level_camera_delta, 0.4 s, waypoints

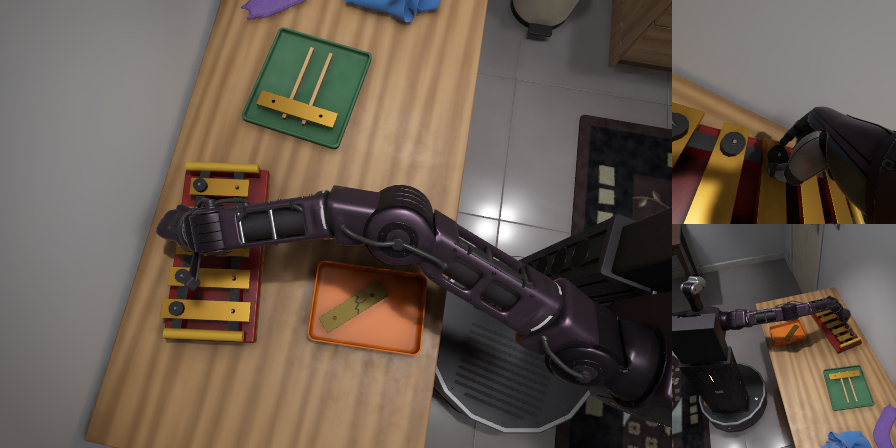R -281 806 171, -5 100 -8, -90 -1 44, 17, tips 12 19 104, 12 60 106, 6 37 58, -8 33 52, -19 34 46. Base. Camera 892, -1 97 25, 100 1 0

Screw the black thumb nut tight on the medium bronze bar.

R500500497548404499499t500500501m499500501r500500501l500500501 B500500500
